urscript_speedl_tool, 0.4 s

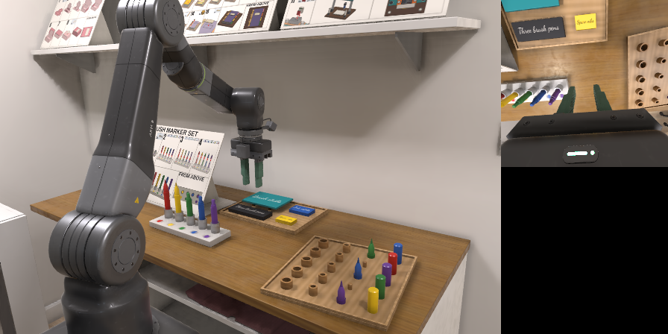R -9 350 1100, 0 100 0, 78 0 -62, 34. Base. Camera 529, -1 27 96, 100 4 0

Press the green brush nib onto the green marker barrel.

speedl(in_tool([0.048, 0.235, 0.025, 0.00, 0.00, 0.00]), a=5)
rq_move(176)
set_base([0.000, 0.000, 0.000])
